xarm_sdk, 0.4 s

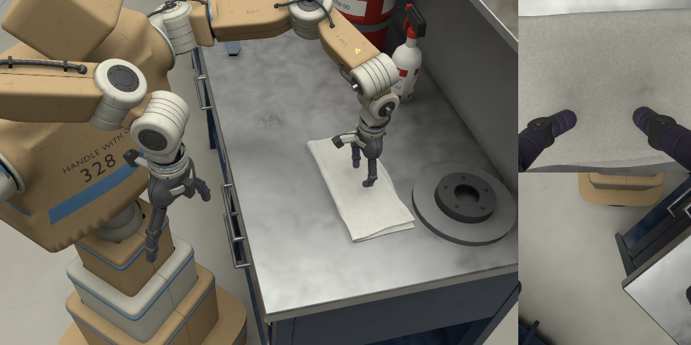R 317 -85 1158, 0 0 -100, 0 100 0, 126, tips 0 -74 146, 0 74 147. L 470 387 928, 0 0 -100, -74 68 0, 44, tips 0 30 146, 0 -30 147. Camera 707 -446 1883, -35 55 -76, 84 54 0
right.set_servo_cartesian([316.8, -85.5, 1158.4, -179.9, -0.1, -180.0])
right.set_gripper_position(850)
right.move_thumb(0.0, -74.4, 146.1)
right.move_index(0.0, 73.7, 146.7)
left.set_servo_cartesian([469.5, 386.6, 928.1, 179.9, 0.1, -132.6])
left.set_gripper_position(296)
left.move_thumb(0.0, 30.4, 145.7)
left.move_index(0.0, -30.0, 146.8)

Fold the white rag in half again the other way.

right.set_servo_cartesian([316.3, -85.4, 1158.5, -179.9, -0.1, -180.0])
right.move_index(0.0, 73.6, 146.8)
left.set_servo_cartesian([470.2, 388.0, 897.4, 180.2, 0.3, -132.3])
left.move_thumb(0.0, 30.6, 145.8)
left.move_index(0.0, -30.0, 146.0)
